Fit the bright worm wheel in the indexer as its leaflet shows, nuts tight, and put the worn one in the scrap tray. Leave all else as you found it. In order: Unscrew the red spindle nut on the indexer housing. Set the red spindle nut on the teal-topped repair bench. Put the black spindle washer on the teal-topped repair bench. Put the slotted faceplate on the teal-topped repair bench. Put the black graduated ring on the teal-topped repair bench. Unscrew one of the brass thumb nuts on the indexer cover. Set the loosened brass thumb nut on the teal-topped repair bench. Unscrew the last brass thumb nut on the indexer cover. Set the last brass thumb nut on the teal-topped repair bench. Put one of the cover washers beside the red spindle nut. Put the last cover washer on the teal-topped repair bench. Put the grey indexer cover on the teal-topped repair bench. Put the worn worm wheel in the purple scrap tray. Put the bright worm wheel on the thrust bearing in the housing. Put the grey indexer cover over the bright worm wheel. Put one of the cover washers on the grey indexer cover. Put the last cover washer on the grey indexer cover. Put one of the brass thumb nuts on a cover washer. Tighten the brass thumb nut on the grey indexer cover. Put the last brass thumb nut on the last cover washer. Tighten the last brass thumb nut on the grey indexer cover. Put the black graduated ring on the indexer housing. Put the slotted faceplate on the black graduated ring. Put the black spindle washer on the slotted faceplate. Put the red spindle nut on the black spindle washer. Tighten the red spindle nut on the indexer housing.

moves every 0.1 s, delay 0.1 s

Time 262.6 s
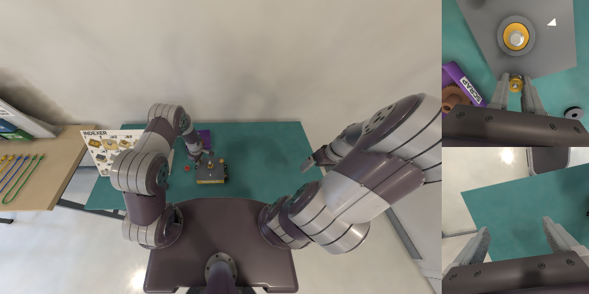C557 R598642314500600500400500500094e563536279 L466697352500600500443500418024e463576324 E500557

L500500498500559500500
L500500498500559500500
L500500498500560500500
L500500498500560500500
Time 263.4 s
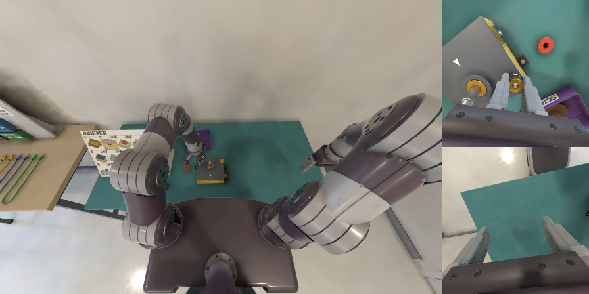C557 R598642314500600500400500500094e563536279 L466697352500600500432500574024e463576324 E500557

L499499498500560501500
L499499498500559501500
L499499498500560501500
L499499498500560500500
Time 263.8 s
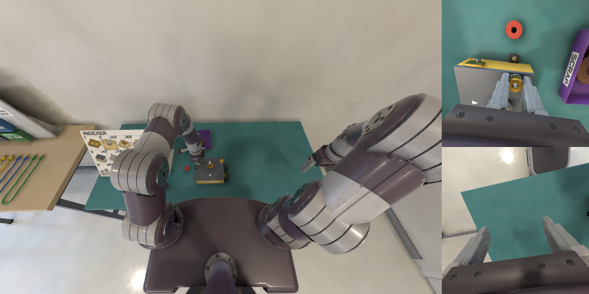C557 R598642314500600500400500500094e563536278 L466697352500600500515500599024e463576324 E500557

L499499499500560500500
L499499499501560501500
L499499499501555500500
L499499499500535500500
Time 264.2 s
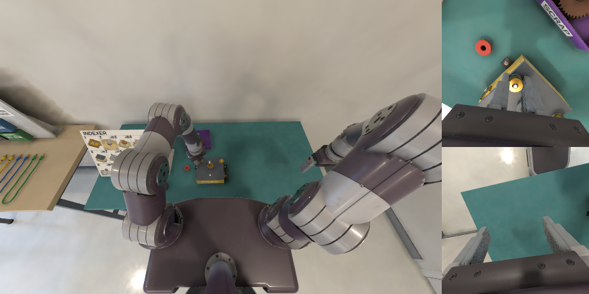C557 R598642314500600500400500500094e563536278 L466697352500600501586500550024e463576324 E500557

hold
hold
L499499499500500500500
L499499499500500500515
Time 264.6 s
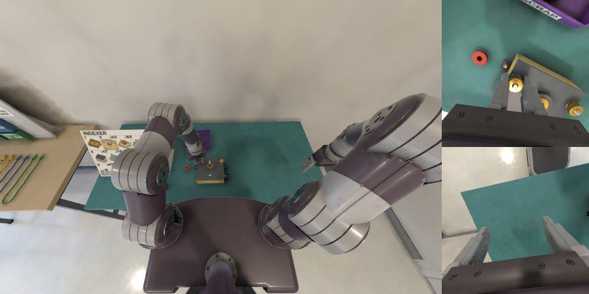C557 R598642314500600500400500500094e563536279 L466697352500600500595500532024e462576324 E500557

L499499498500500500509
hold
hold
L499500500500496500500
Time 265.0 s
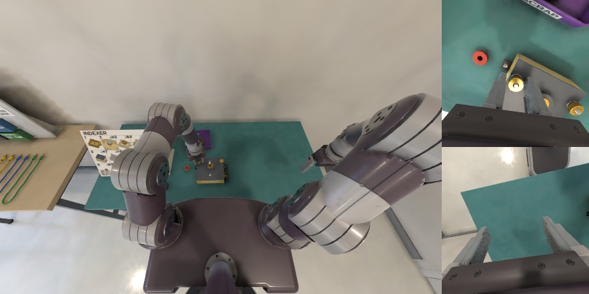C557 R598642314500600500400500500094e563536279 L466697352500600500595500531033e463576324 E500557

L499500500500475500500
L500499499500453500500
L500499498500442500500
L499499498500440500500
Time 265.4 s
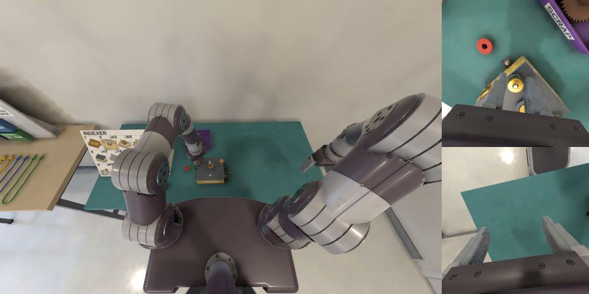C557 R598642314500600500400500500094e563536279 L466697352499600500570500571033e463576324 E500557

L499499499500440500500
L500499500500441499500
L500500499500441499500
L499499499500440500500
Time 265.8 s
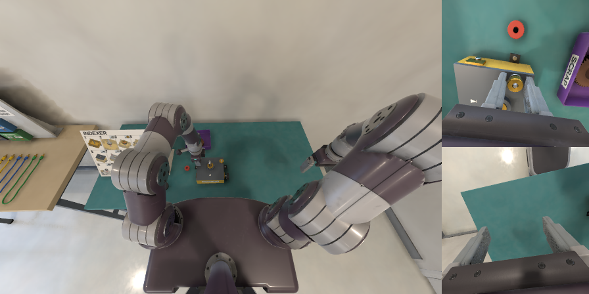C557 R598642314500600500400500500094e563536279 L466697352500600500488500599033e463576325 E500557

L499499499500440500500
L500499499500441500500
L500499498500441500500
L500499499500441499500
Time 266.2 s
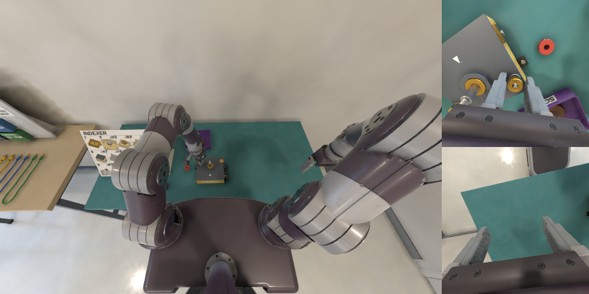C557 R598642314500600500400500500094e563536279 L466697352499600499415500553033e463576325 E500557

L499499499500441499500
L499499499500440499500
L500500499500440500500
L500499499500441500500
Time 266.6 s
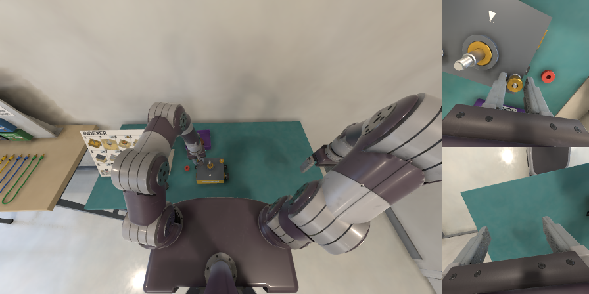C557 R598642314500600500400500500094e563536279 L466697352500600499406500467033e462576325 E500557

L500499499500440500500
L499499499501440499500
Re500499500 L499499499501441499500e499501496
L499499499500440500500
